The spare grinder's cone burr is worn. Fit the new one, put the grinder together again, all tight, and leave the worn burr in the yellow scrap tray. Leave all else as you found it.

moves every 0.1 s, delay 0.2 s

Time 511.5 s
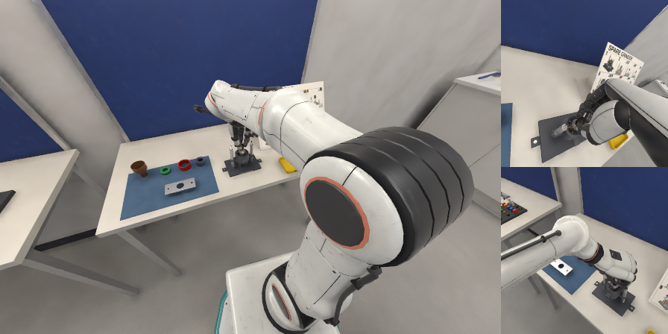C546 R488615396500600502543499590008t521551676i533580677m508580677r485561579l469560572e527532273

hold
hold
Rt501513496i499494498m500494497
Rt500499500i500499500m500499500
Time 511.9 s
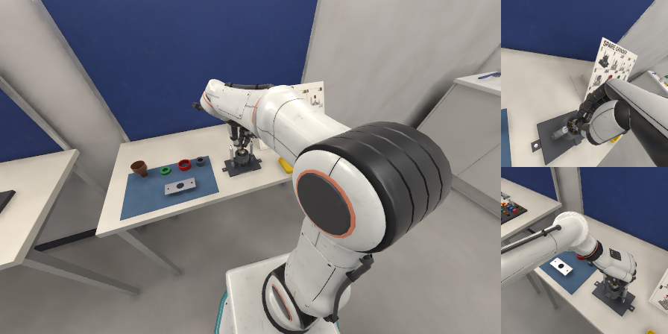C546 R488615397499600501549499587008t521551676i533580677m508580677r485561579l469560572e526532275

Ri500501500m500501500
Rt500499500i500502500m500502500
R500500499t500499500i500502500m500502500
Rt500498500i500503500m500503500
Rt500495500i500506500m500507500r500500504l501498505
Rt501496500i500506500m501507500r500498505l500498504
Rr500497510l501497508
Rm501501500l500499505
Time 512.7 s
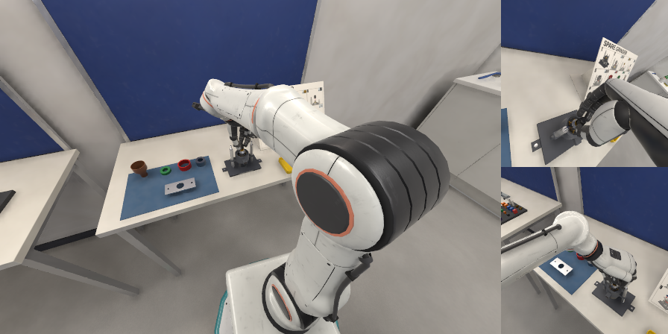C546 R488615397500600501549499587016t520547676i534584678m508584678r485561580l469559572e525532275

R501499499500497500500m500499500r500500505l500500504
R501499499500491500500r500500503l500500502
R501499499500485500500r500500503l501500502
R501499499500478500500l501500502
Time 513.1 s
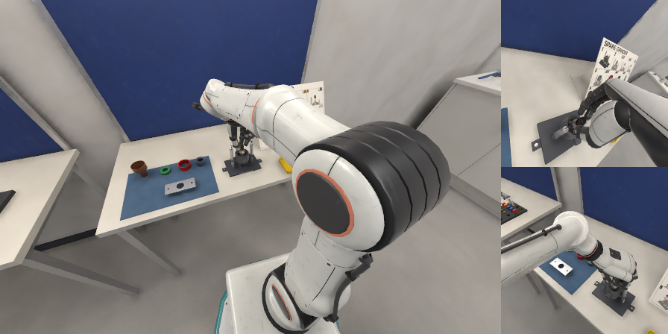C546 R488615396500600501548500588024t521544676i534589678m509590678r486558590l469557581e526532275

R502499499501475500500r500500502l501500502
R502499499501476501500l500499502
R502498499500477501500l500499501
R501498500501480501500
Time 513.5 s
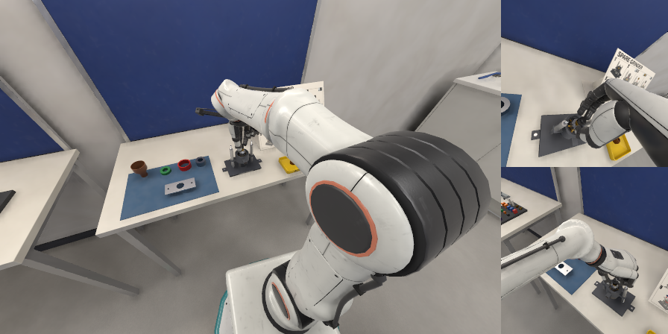C546 R488616396501600500519500598024t521544676i534589678m509589678r486558593l470556583e528532270

R501499500501481501500
R501500500500482501500
R501499500500483501500
R501499500500484501500
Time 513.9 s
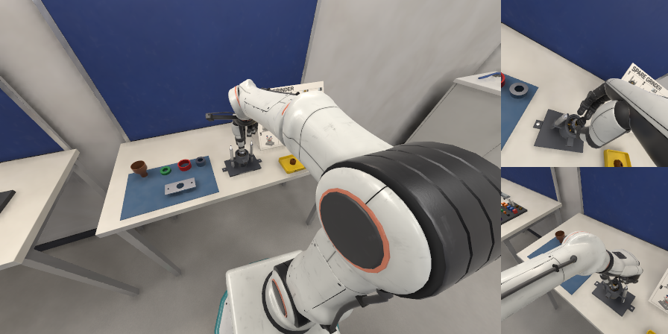C546 R488616396500600501488500599024t521544676i534589678m509589678r486557594l469556584e530532267

R501499499500484501500
R501499499500484501500
R501499500500484501500
R501499500500483501500
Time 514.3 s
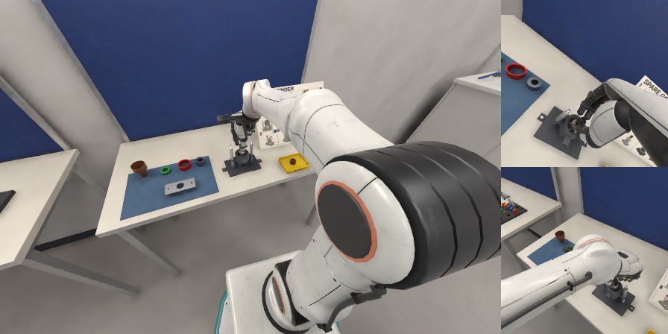C546 R489616396500600500463500593024t521544676i534589678m509589678r486557594l469556584e529532269

R501499500500482501500
R501499500500481501500
R502499500499479501500
R501500499499478501500
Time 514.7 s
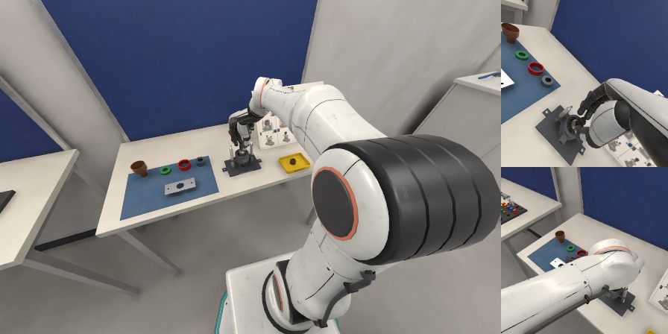C546 R489615396500600501440499580024t521544676i534589678m509589678r486557594l469556584e529532272

R501500500499476500500
R501499500499475500500
R501500500499477501500
R501500499499482501500
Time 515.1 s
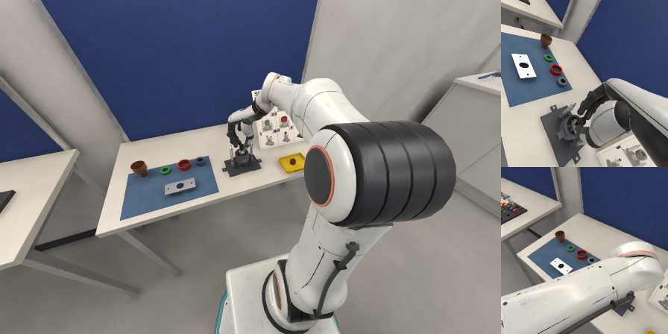C546 R489615396500600501417499556024t521544676i534589678m509589678r486557594l469556584e528533280

R501500499499488500500
hold
hold
hold
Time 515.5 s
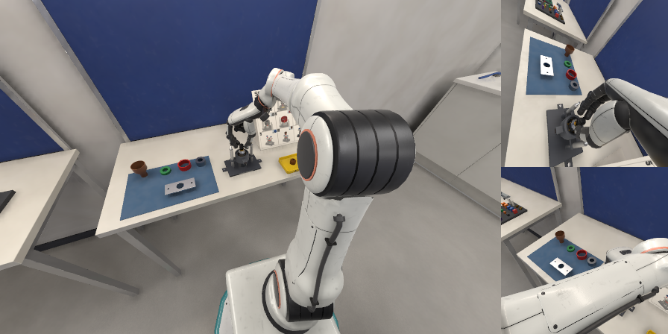C546 R489615396499600501405499531024t521544676i534589678m509589678r486557594l469556584e528534289

Rt500504500i500496500m500495500
hold
Ri500495500m500495500
Rt500503500i500495500m500495500
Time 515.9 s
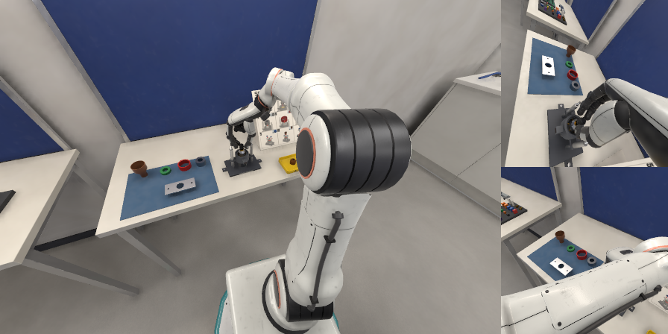C546 R489615396499600500405499530022t521544676i534588678m509588678r486557594l469556584e528535289

Rt500503500i500495500m500495500
Rt500499500i500495500m500499500
R501499499500503500500i500497500m500501499
R501499499500508500500t501510497i499496498m500494497r500500498l501500499
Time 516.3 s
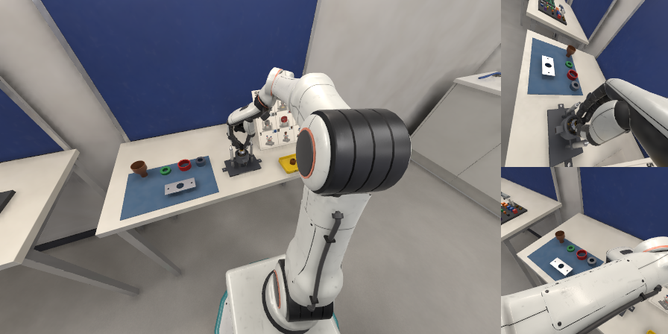C546 R489615396499600500405499530013t521548677i534582678m509582679r486557594l469556584e528535289

R501499499500515500500t502520494i498492496m499489496r500500496l501501496
R500499499500522500500t503527491i497488495m499486494r500500496
R500499499501525500500r500500496l501501496
R501499499501525500500r500500496l501501497
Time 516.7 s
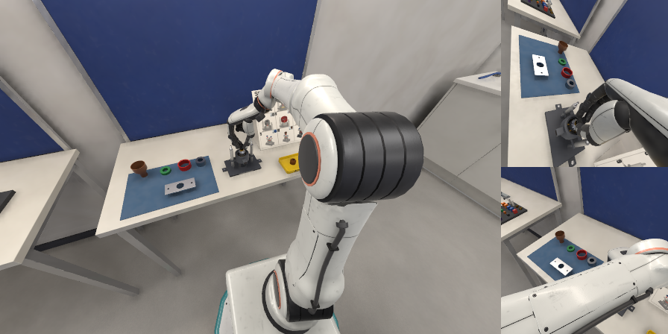C546 R489615396499600499411500546009t522549676i534580677m509581678r486557591l470556582e528534286

R500499499501523500500t502525491r500501496l500501497
R500499499501521500500r500501496l500501497
R500499499501520499500
R500499499501519499500r500501496l500501497
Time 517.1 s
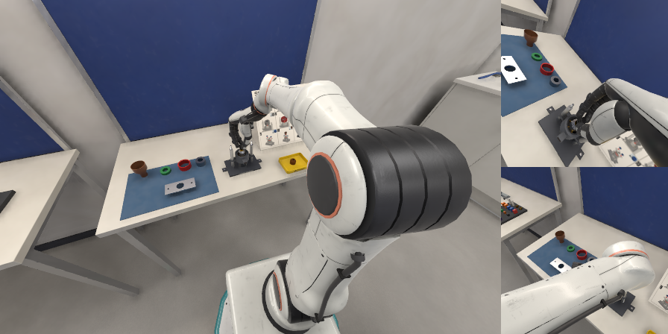C546 R489616396499600499433500574008t522550676i534580677m509581677r486558586l470558577e529532276

R500499499501518500500
R500499499501517500500r500501496l500501497
R500499499501516499500
R500499499500516499500r499502498
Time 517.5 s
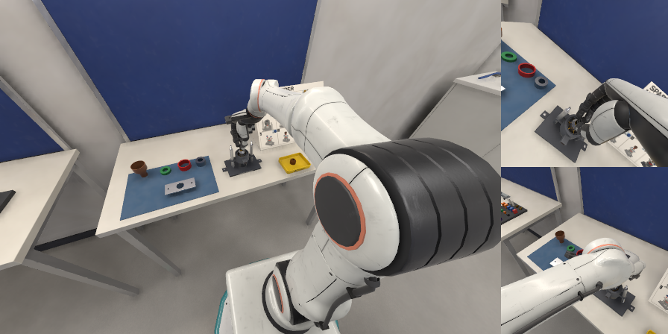C546 R489616396499600500457500590008t521550676i534580677m509581677r486559582l469559574e529532270

R500499500500516499500
R500500500500516499500
R500499500500517499500
R500499500500518500500
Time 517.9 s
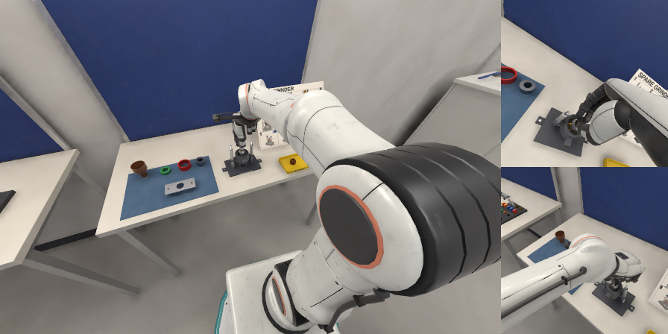C546 R489616396499600500477500597008t521550676i534580677m509581677r486560580l469559572e530532268

R500500499500519499500
R500500499500521499500
R500500499500524499500
R500500500500526499500
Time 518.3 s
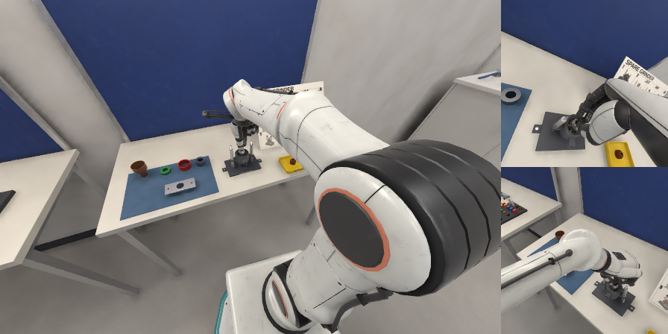C546 R489616396499600501508500600008t521551676i534580678m509581677r485560580l469559572e529532268

R500500500500524499500
R500500500499519499500
R500500500499511499500
R500500500499505499500
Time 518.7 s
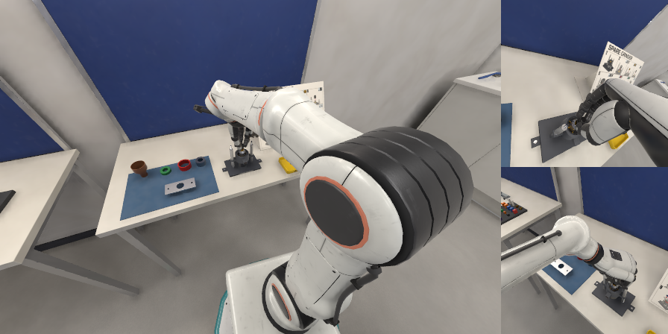C546 R489616396499600502540499592008t521551676i534580678m509581677r485560580l469559572e527532273

hold
hold
Rt502518494i498491497m500490496
Rt500506498i499497499m500497498
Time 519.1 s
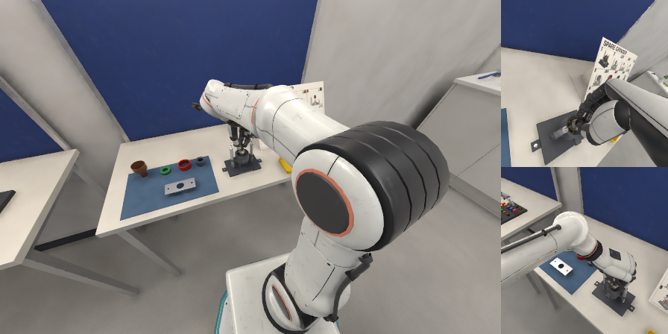C546 R488616397500600501550499587008t521551676i534580677m509581677r485560580l469559572e525532275

Rt500499500i500501500m500501500
Rt500499500i500501500m500501500
Rt500499500i500502500m500502500
Rt500498500i500502500m500502500
Rt500495500i500506500m500506500r500499502l500499502
Rt500495500i500506500m500507500r500498506l500499504
Rt501497500m500505500r500499505l500498504
R501499499m500501500r500498509l501498507
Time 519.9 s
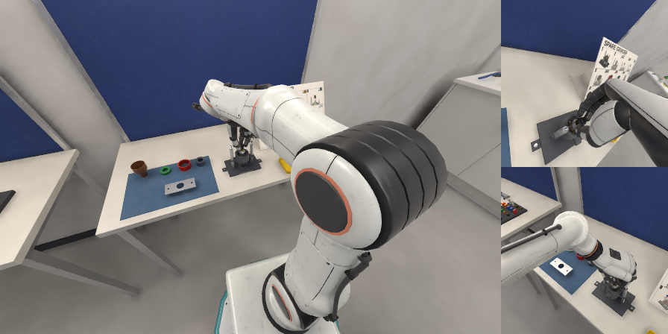C546 R488616397500600501549499587017t521546676i534584678m509585678r485560580l469559573e525532276

R501499499500499500500t500501501l501498506
R501498499500494500500r500499506l500501504
R501498499500488500500r500500503l500500502
R502499499500481501500l501500502
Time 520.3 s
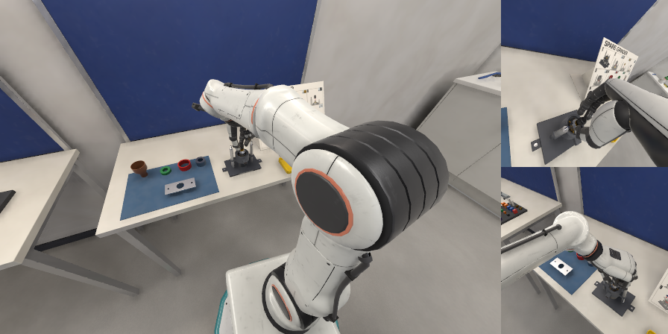C546 R488616396500600501548499588024t521544677i534589678m509589678r486557591l469556581e525532276

R501499500500476501500r500500501
R501499500501475501500l501499501
R501498500501476501500l500499501
R502498499501479501500
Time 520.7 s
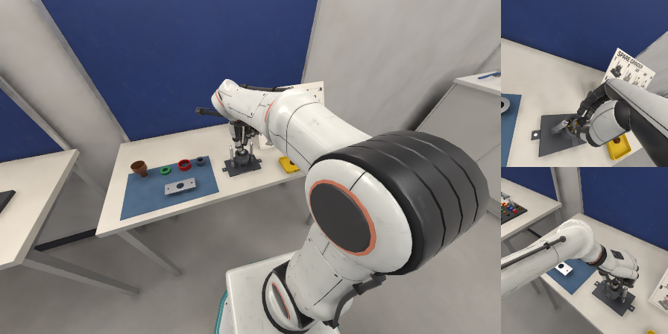C546 R488616396500600500519500598023t521544677i534589678m509589678r486557593l470556584e528532271

R502498500501481501500
R502499500500482501500
R501500500500483501500
R501500499500484501500
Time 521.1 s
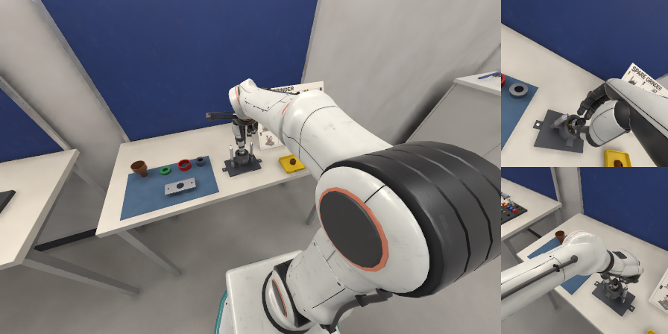C546 R488615396500600500488500599023t521544677i534589678m509589678r486557594l470555584e530532268

R502500499500484501500
R502499499500484501500
R501499500500484501500
R501499500500483501500
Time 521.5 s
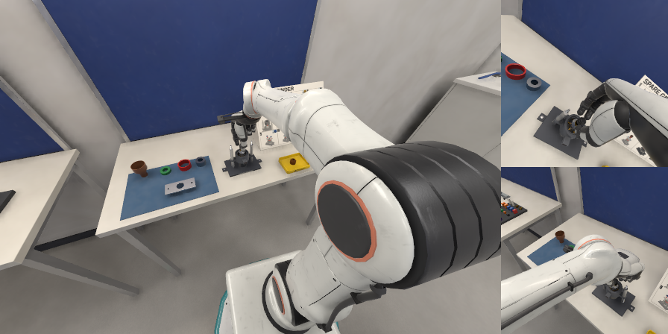C546 R489616396500600500463500593023t521544677i534589678m509589678r486557594l470555584e529532268

R501500500500482501500
R500500500500481501500
R500499499500481500500
R501499499499479500500
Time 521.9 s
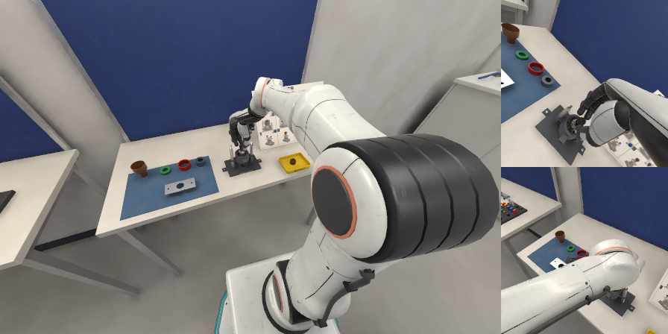C546 R489615396500600501443499582023t521544677i534589678m509589678r486557594l470555584e529532272

R501500499499477501500
R501500500499475501500
R501500500499475501500
R501500500499480500500
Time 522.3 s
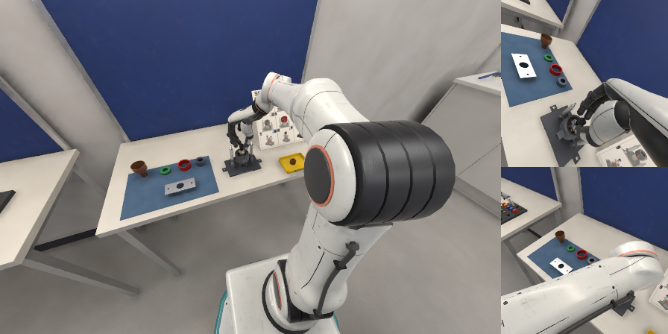C546 R489615396500600501417499556023t521544677i534589678m509589678r486557594l470555584e528533279

R502500499499485500500
R501499499499492500500
hold
hold
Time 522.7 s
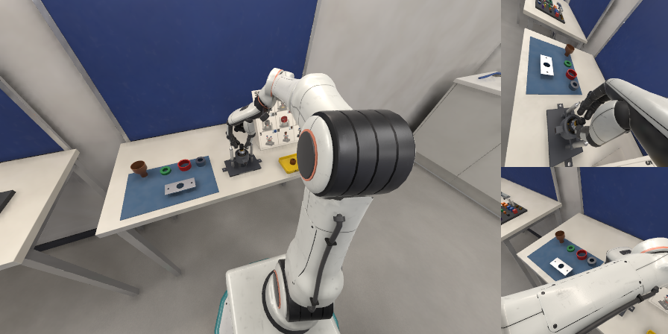C546 R489615396500600501405499531023t521544677i534589678m509589678r486557594l470555584e528534288

hold
Rt500506500i500496500m500495500
hold
Rt500506500i500496500m500495500
Rt500501499i500496500m500495500
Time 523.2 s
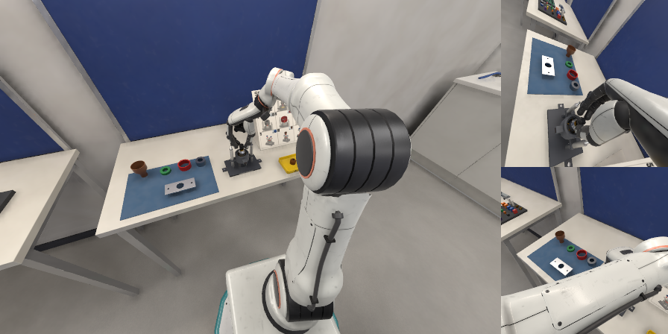C546 R489615396500600500405500530018t521547677i534587678m509587678r486557594l470555584e528535289

Rt500500499i500496500m500495500
Ri500495500m500498500
R501500499500503500500i499495500m500500499
R501499499500508500500t501506499i499498500m500497499
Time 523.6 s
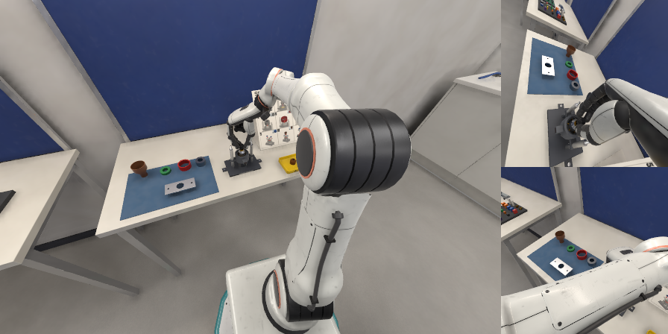C546 R489615396499600500405500530013t521547677i534582678m509582678r486557594l470555584e528535289

R500499498500515500500t502515496i498495498m500492497r500501497l501501497
R500499498500522500500t503524493i498491496m499488495r500500496l501501496
R500499498501525500500t503527490i498488495m499486494r500500496
R500499499501525500500r500500496l501501496
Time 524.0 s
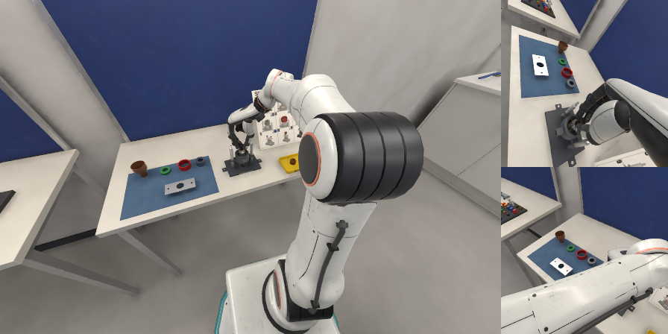C546 R489616396499600499411500546010t521549677i533580678m509581678r486558592l470556583e528534286

R500499499501524500500t503527490i497488495m500486494r500500496
R500499499501522500500r500501496l500501497
R500500499501520500500r500501496l500501497
R500500499501518499500
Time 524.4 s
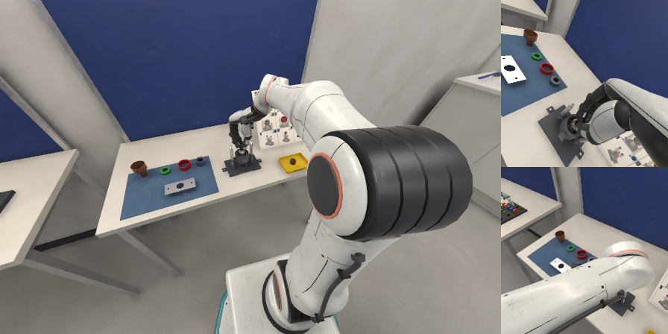C546 R489616396499600499433500575008t521550676i534580678m509580678r486557587l470557578e529532276

R499499499500517499500r500501496l500501497
R499499499500517500500
R500500499501517500500r500501497l500501497
R499500499501516499500
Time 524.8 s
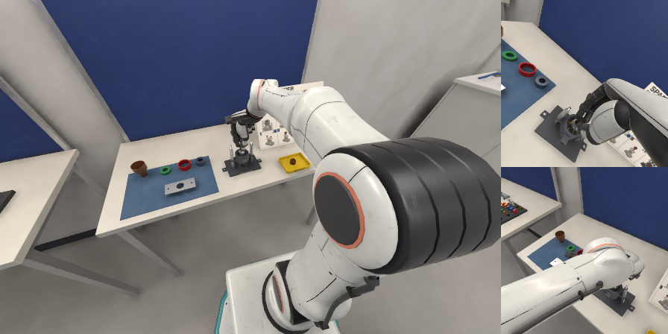C546 R489616396499600500456500590008t521550676i534579678m509580678r486559582l470559574e529532270

R499499499500516499500r499502498
R500499499500517500500
R500499499500518500500
R500499499500518500500
